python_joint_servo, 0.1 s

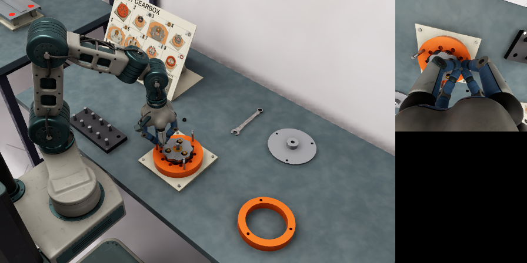R joints -69 105 5 121 0 54 -93, 371 -27 961, 0 0 -100, 54 84 0, 7, tips 0 -13 157, 13 0 157, 0 13 158, -13 0 157. Torso joints 592. Base. Camera -242 -740 1966, 52 46 -72, 67 -74 0
arm.servo_j([-1.200, 1.827, 0.082, 2.117, 0.000, 0.944, -1.624])
arm.gripper.move(0.007)
arm.move_thumb(0.000, -0.013, 0.157)
arm.move_index(0.013, 0.000, 0.157)
arm.move_middle(0.000, 0.013, 0.158)
arm.move_ring(-0.013, 0.000, 0.157)
torso.move(0.592)
base.move(0.000, 0.000, 0.000)

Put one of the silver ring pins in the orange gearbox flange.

arm.servo_j([-1.200, 1.827, 0.094, 2.127, 0.000, 0.922, -1.624])
arm.gripper.move(0.000)
arm.move_thumb(0.000, -0.006, 0.154)
arm.move_index(0.003, 0.000, 0.152)
arm.move_middle(0.000, 0.000, 0.150)
arm.move_ring(-0.001, 0.000, 0.151)
